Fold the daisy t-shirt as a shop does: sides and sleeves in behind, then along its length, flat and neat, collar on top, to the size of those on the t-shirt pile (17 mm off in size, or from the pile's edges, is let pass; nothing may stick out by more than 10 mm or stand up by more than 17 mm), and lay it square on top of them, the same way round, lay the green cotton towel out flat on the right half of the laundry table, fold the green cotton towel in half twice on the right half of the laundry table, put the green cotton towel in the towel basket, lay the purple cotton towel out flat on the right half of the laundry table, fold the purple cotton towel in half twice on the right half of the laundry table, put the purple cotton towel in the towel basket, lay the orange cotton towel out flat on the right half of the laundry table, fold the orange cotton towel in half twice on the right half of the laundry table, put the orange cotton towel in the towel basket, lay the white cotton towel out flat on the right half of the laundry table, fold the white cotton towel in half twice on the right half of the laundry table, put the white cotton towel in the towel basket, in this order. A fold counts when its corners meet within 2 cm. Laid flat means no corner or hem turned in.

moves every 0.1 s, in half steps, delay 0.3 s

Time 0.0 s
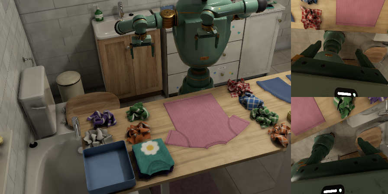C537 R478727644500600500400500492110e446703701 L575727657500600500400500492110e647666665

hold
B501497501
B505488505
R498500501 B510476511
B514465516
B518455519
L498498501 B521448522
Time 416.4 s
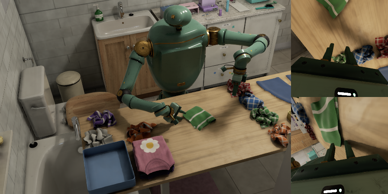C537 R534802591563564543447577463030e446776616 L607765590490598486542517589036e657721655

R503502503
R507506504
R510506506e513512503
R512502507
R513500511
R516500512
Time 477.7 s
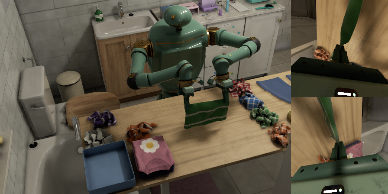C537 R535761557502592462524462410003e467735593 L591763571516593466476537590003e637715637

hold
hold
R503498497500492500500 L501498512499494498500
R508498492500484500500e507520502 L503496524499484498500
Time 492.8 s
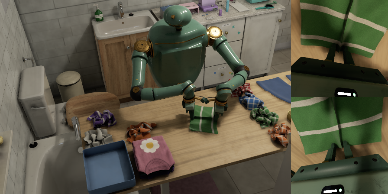C537 R548807592514599497482500402020e469760599 L581807583486599502518500598023e630764640

R501504502501500502496 L500502500500500500496
hold
R500504500500500500497 L500502500500500500497
L501502502
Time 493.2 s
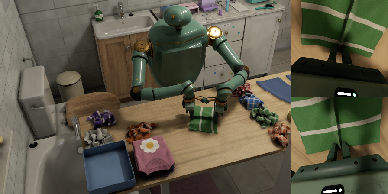C537 R548807591514599497482500402013e469760599 L581807583486599502518500598013e630764640

R498504501500500500497 L501502502500500500497
hold
R501504502502500499497
hold
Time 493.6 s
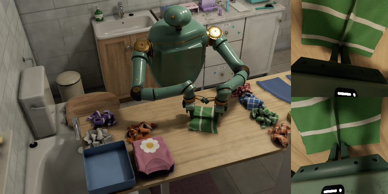C537 R548807591513599497482500402006e469760599 L581807583486599502518500598007e630764640

L500502500500500500497
hold
hold
R499504502500500500506
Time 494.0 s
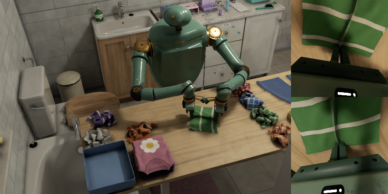C537 R548807591513599498482500402004e469760599 L581807583486599502518500598006e630764640

hold
L501502502500500500506
hold
L501502502500500500506
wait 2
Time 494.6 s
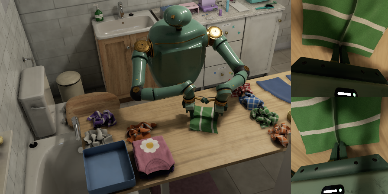C537 R548807592514599497482500402004e469760599 L581807583486599502518500598006e630764640

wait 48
R500502500
R501494502 L501494502
R499484502 L501482502
R501468502 L500468500
R502458499 L500458500
R502454499 L500456500e502478491
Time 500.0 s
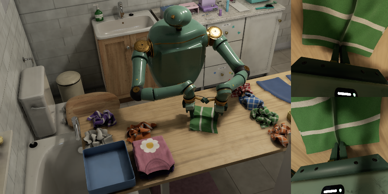C537 R548806592513599498482500402004e469760599 L581806583486599502518500598006e630764640

R499452498 L499454498
R498448494494498502500 L501452496496496501500
R499448490488494501500 L504448493490494503500
R502446485488492501500 L504444491488492503500
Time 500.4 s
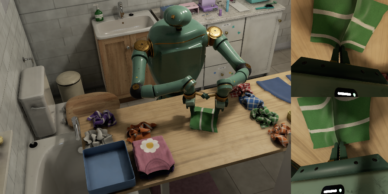C537 R548796591513599498482500402004e469752596 L581796583486599502518500598006e631758638

R498446478488492503500 L501444487488492501500
R496450470487492504500e505472495 L500448484486492502500
R497454466484490502500 L500454479486490502500
R501462460482486501500 L502462477482486501500
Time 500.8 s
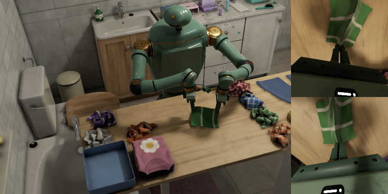C537 R548786588513599491486493401004e470746595 L581786581485599495513507599006e633754638

R502472456477482500500 L499470473477482500500
R502480449475480501500 L498478469475480501500
R501484444475480499500 L499482465475480501500
R500488440477482498500 L500486463477482500500e489518499
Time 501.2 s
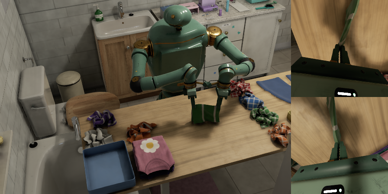C537 R548777580512597480495481402004e471741594 L581777577485597482505519598006e635749637

R500490442479484500500 L500488465479484500500
R500494454484488500500 L501492473483486499500
R500496469487492499500 L501494481487490499500
R500498484 L500498492
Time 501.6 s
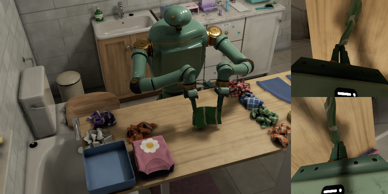C537 R548774568516593466509465407004e470743594 L581773569488593464491535593006e634751637

hold
R500498500498500501500
hold
hold
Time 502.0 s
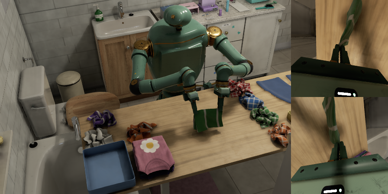C537 R548773562518590461514458410004e470745595 L581773565491590457486542590006e632753637

hold
hold
R499506504498498499500 L501506504496500499500
R500514506493498498500 L502512506492500500500
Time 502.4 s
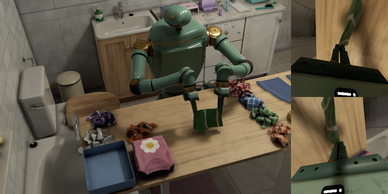C537 R548773562518590460514458410004e470745595 L581773565491590457486542590006e632753637

R498522509489500499500 L500522508489500499500
R497528511487500499500 L499528511487500497500
R497532513487500497500 L496530516487500497500
R497534518487500497500e489536511 L497528518487500499500
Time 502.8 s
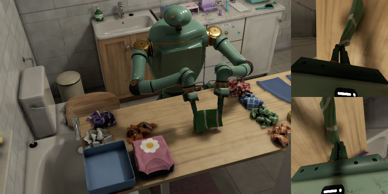C537 R548775563519589458514455412004e469747595 L581775566491588453486545588006e633755638

R494530524489500499500e489534511 L496528524489500499500
R495528533491500498500 L496528530489500499500
R495526535492500500500 L497526534491500498500
R496528537492500500500 L496528537494500500500
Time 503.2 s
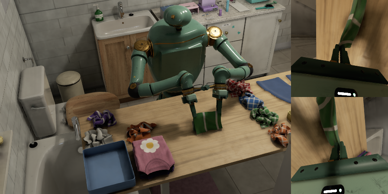C537 R547783566520584449513447417004e466753597 L581781569492583446487553584006e635762643

R495528535492500500500 L497528534494500500500
R497530532492500500500 L494530531491500498500
R498532532491500498500 L494532531491500498500
R499534534491500498500 L495532533491500498500
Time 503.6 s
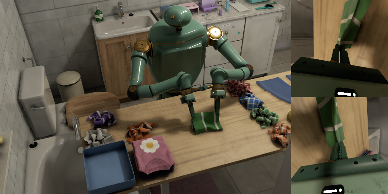C537 R546789573520581444513441420004e465759599 L580787576492580440487558580006e638768649

R498532536491500498500 L495530535492500500500
R498530536492500500500 L495530535492500500500
R497526534492500500500 L495528533491500498500
R497524532494500500500 L496528530493500498500
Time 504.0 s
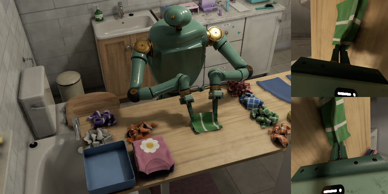C537 R546796580521577439512436424004e464764602 L579794583493576435488564576006e640773656

R497520528496500499500 L497524528496500499500
R498514523496500499500 L499518525496500499500
R497510518 L500510521
R497506513498500499500 L498506515498500501500
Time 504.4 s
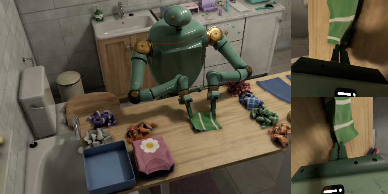C537 R545801587521573435512432427004e464770605 L578800590493572431488568573006e642778663

L498502507
R499500502 L499500502
hold
hold
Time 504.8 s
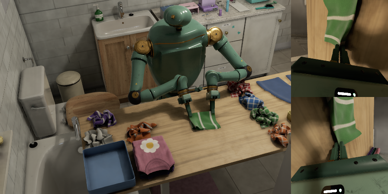C537 R545803590522572434512431429004e464773607 L578802593493571430488569571006e643780667

hold
hold
hold
hold
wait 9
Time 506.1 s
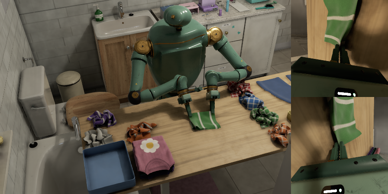C537 R545803590522572434512431429004e464773607 L578802593493571430488569571006e643780667

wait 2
Le503492495
Le516470483
Le525452472
Le524444468
Le522442467
Le518440468
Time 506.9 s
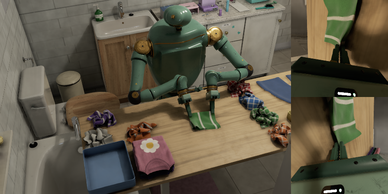C537 R545803590522572434512431429004e464773607 L578802593494571430488569571006e644778665

Le513448471
hold
hold
hold
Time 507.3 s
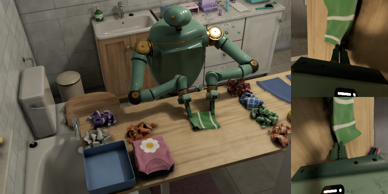C537 R545803590522572434512431429004e464773607 L578802593494571430488570571006e649766658

hold
R500498500500500500523 L500500500500500500521
hold
hold
hold
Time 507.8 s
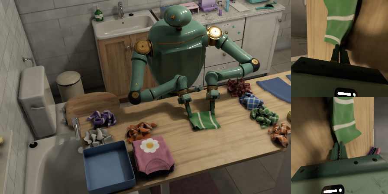C537 R545803590522572434512431429004e464773607 L578802593493571430488569571006e650762657

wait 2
R499502504 L499498504
R498502509 L498498507
R497500513502500501500 L499496511502500499500
R499500517504500501500 L497494513
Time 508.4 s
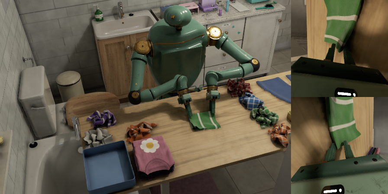C537 R545803590522572434512431429027e464773607 L578803593493571430488569571027e650762657

R499498517504500501500 L496492516504500501500
R498494515504500501500 L497492518
R496492516506500500500 L498490515506500500500
R495490520511500501500 L497490518511500501500
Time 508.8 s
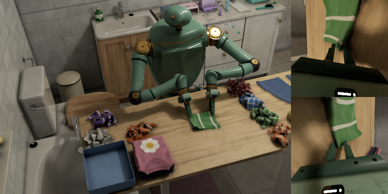C537 R544803593521573435512432428027e464774608 L578802596493572431488568572027e650762657

R495486520513500503500 L495488520513500501500
R499484519513500501500 L497486519513500501500
R501478518515502502500 L502478516515500502500
R501468518520504505500 L508468512521502502500
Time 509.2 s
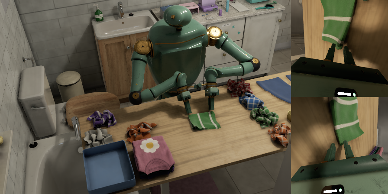C537 R544801596521577439513436424027e465775608 L577800599493576436488563576027e650761656

R502460516522504504500e524454468 L514460513523502502500
R504458513522506504500e520430459 L521454515523502500500
R507464509520506505500e520428461 L525450516521502500500
R510470507518504505500e523442471 L529446513519500503500
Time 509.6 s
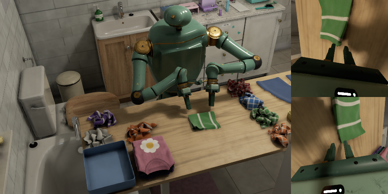C537 R544796600519584449512447416027e468773606 L578795603491584446488553584027e651756654

R516476506516504506500e528456480 L537442513519498507500
R522480504512504507500e536462486 L549436511515496510500
R524486506510504507500e539468489 L558434515513494511500
R526490505510504507500e537476492 L564436513511494509500
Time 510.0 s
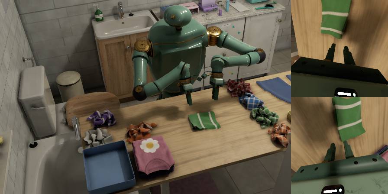C537 R546789602514591461511459409027e472759599 L584784606490591459488540591027e655745654

R528492503508504506500e536480496 L563436511510494507500
R528494503508502506500 L564436513510494507500
R528494503505502505500 L564438513510494507500
R527496501505502505500 L566440515508496506500
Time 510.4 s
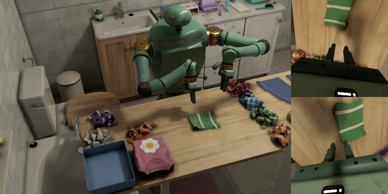C537 R551786603508595468510468406027e480753596 L596770608485593467481530593027e663735664

R523496500505502505500 L559448510507496504500
R517496501 L543460507505496505500
R511496501502500501500 L526474503
hold
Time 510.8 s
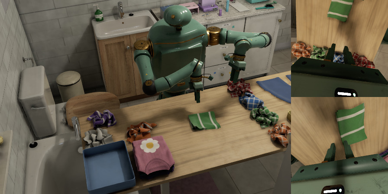C537 R557785603503596473510473404027e487749596 L610757611481594472477523594027e668728675

hold
hold
hold
hold
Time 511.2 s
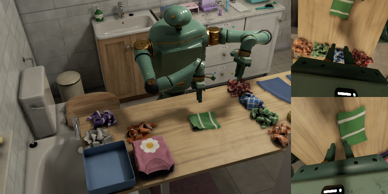C537 R559785603502597474510474404027e491748596 L615753611479594474475521595027e669726679

R492500502498500499509 L488510493502502499480
R485500504493500498500 L473524485504502499500
R476502503491498496500 L458542476507502496500
R471504500488498495500e471514500 L448552471507502496500
R469508502488498495500 L444554470507504496500
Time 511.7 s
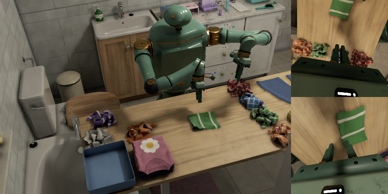C537 R558785603503596473509473404036e490748596 L613754610480595475476520595004e669726677

R472508504488498495500 L442556471507504496500
R471510502486498496500 L441558473509504493500
R471512502484498496500 L442560472509504493500
R476514503484498494500 L445560474509504495500
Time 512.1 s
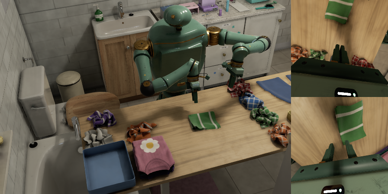C537 R552786604507594465510465407036e484750596 L602765604482597481479515597004e664729665

R482514503484496494500e479504500 L447562475509504495500
R492516500484496496500e487504499 L453556482507504494500
R498518499486498496500 L457550489505504496500
R500520500488500495500 L463548494505504496500
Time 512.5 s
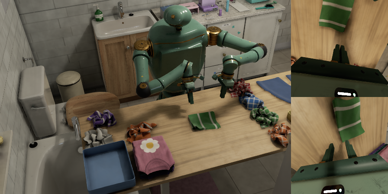C537 R547789604511589455510454412036e478753596 L590779598486598489482508598004e655734652

R500522500489498497500 L465548495505504496500
R500526500487498497500 L465546495505504495500
R501532502484498496500 L468544497505504495500
R501528504486498496500 L477534498505502496500
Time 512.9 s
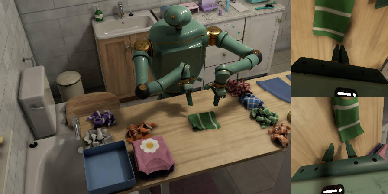C537 R546793604514583446509445417036e476756597 L581790596489599494485504599004e646740643

R503522503491498496500 L487524497503502497500
R503512503 L496512499
R501504502
L499498502500500500500
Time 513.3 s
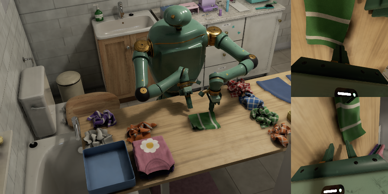C537 R546799604517577439509437423036e476763600 L575799595492600499488500599004e639744639

hold
L500500500
L500506500
L500512500
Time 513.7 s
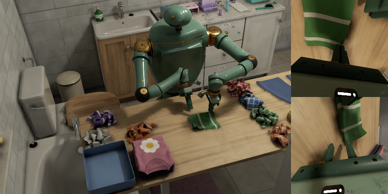C537 R547801604518577438509436424036e475764601 L575800595493600499488500599004e638745638

L500514500
L500512500
L501510502
L501506504
